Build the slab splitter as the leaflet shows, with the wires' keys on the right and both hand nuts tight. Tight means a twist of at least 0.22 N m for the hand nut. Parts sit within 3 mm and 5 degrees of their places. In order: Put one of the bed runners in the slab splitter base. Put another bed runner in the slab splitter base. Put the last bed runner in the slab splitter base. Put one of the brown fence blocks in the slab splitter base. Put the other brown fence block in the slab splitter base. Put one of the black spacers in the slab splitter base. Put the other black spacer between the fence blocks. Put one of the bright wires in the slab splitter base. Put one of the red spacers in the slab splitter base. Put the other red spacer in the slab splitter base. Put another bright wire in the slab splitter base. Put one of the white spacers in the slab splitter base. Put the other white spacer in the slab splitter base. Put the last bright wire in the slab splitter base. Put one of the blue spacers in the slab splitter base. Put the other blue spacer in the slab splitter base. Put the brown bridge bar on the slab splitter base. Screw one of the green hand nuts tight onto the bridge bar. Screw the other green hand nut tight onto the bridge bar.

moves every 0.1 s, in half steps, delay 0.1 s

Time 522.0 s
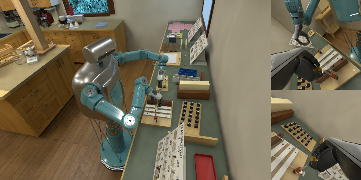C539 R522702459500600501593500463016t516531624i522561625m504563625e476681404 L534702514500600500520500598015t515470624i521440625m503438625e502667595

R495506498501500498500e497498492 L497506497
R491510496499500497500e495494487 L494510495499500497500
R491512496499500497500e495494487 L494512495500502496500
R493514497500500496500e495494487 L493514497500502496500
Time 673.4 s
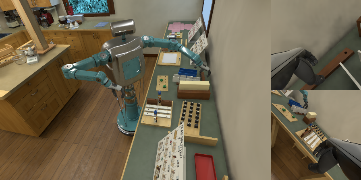C539 R448701489501600500599499487033t515523624i522570625m504571625e356649512 L657741590503600500403503525045t515483624i521423625m504423625e582672645

L504538502
L504538502
L503534499
L501522498
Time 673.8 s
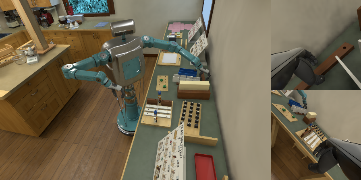C539 R448701489501600500599499487033t515523624i522570625m504571625e356649512 L658749591503600500403503524045t515483624i521423625m504423625e581676642

hold
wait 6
Lt500498500i500502500m500502500
Lt500495500i500504500m500505500
Li500504500
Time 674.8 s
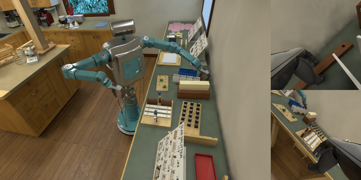C539 R448701489501600500599499487033t515523624i522570625m504571625e356649512 L658751590503600500403503524045t515483624i521423625m504423625e581677640

Lt500495500i500504500m500505500
Lt500496500i500504500m500505500
Lt500496500i500504500m500505500
Lt500496500i500504500m500505500
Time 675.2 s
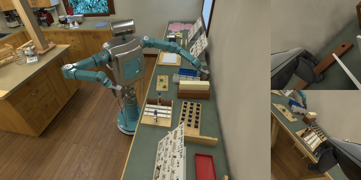C539 R448701489501600500599499487033t515523624i522570625m504571625e356649512 L658751591503600500403503524034t515478624i521428625m504429625e581677640

Lt500495500i500504500m500505500
Lt500495500i500504500m500505500
Lt499500500i500504500m499500500
Li500502500m500499499
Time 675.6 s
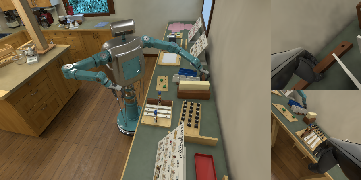C539 R448701489501600500599499487033t515523624i522570625m504571625e356649512 L658751590503600500403503524027t515476625i521433625m504434626e581677640

Lt500489498i500504499m500504499
Lt502478494i500510497m501508498
Lt503469490i500516495m500511497
Lt503471490i499516494m500510496
Li499517494m500511496
hold
